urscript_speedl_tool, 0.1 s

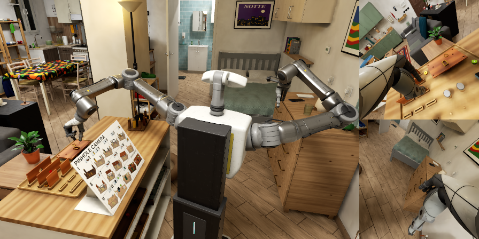R 605 481 1288, 0 100 0, 44 0 90, 104, tips 9 -10 133, 25 112 135, 7 113 135, -11 113 131. L -564 619 1071, 0 100 0, 98 0 -18, 7, tips 16 -34 134, 17 -67 135, 7 -47 80, -11 -43 71. Base. Camera 808, 0 42 91, 100 0 0

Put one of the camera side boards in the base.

speedl(in_tool([0.000, 0.000, 0.000, 0.00, 0.00, 0.00]), a=5) # right
rq_move(0) # right
set_thumb([0.000, 0.000, 0.000]) # right
set_index([0.000, 0.000, 0.000]) # right
set_middle([0.000, 0.000, 0.000]) # right
set_ring([0.000, 0.000, 0.000]) # right
speedl(in_tool([-0.227, -0.076, -0.006, 0.00, 0.00, 0.00]), a=5) # left
rq_move(236) # left
set_thumb([0.000, 0.000, 0.000]) # left
set_index([0.000, 0.000, 0.000]) # left
set_middle([0.000, 0.000, 0.000]) # left
set_ring([0.000, 0.000, 0.000]) # left
set_base([0.000, 0.000, 0.00])
